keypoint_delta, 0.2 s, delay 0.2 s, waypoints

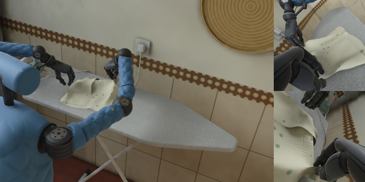R -56 975 1552, 22 94 27, -83 4 56, 0, tips 15 42 122, 24 55 126, 6 49 123, -13 48 121. L -307 1003 1510, 17 98 7, -99 17 2, 10, tips 17 -34 123, 25 -60 123, 6 -60 124, -14 -60 121. Camera 1930, 4 56 83, 100 -7 0

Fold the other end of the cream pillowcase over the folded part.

R500500499t505523489i498479491m500495498r500502500 L521482536479499531518493524t500511500i501489501m500489500r499488500
